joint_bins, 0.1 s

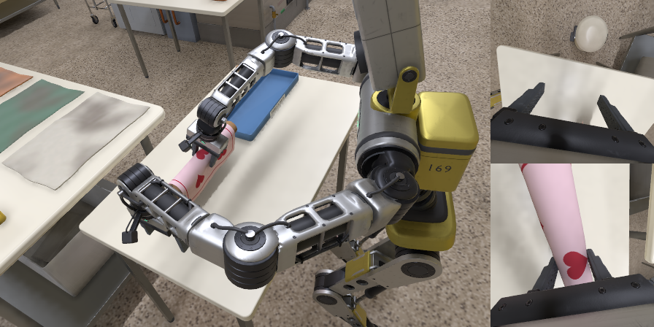R joints 102 4 -103 74 -97 80 -3, 543 13 938, 35 -10 -93, 90 -25 36, 53. L joints 104 46 -103 74 100 -90 -79, 532 308 957, 0 0 -100, 96 -27 0, 100. Torso joints 359. Base. Camera 137 688 1668, 27 -65 -71, -96 -25 -13

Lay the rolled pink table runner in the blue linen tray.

130 139 129 138 130 128 126 114 128 128 128 128 128 128 128 232 128 128 128 128
